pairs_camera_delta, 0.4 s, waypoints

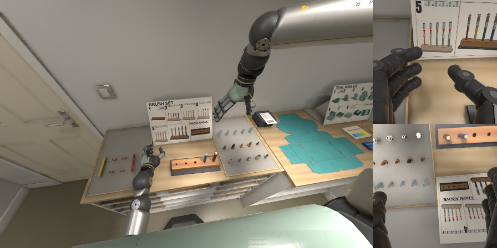R 202 -45 541, 0 67 74, -99 10 -9, 126, tips 0 -75 145, 23 74 147, 0 74 147, -23 74 147. L -178 150 720, 0 -37 93, 100 -1 0, 34, tips 0 27 145, 23 -25 147, 0 -25 147, -23 -25 147. Base. Head -8 48. Camera 750, 0 -67 -75

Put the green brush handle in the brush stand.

R: position x=-1 y=+0 z=+0 rotation rx=+0.0 ry=+0.0 rz=+0.0 | L: position x=-53 y=-5 z=+18 rotation rx=-18.0 ry=-4.6 rz=-6.0 grip=+1 thumb thumb_x=+0 thumb_y=+0 thumb_z=+0 index index_x=+0 index_y=+0 index_z=+0 middle middle_x=+0 middle_y=+0 middle_z=+0 ring ring_x=+0 ring_y=-1 ring_z=+0 | base forward=+0 left=+0 turn_left=+0.0
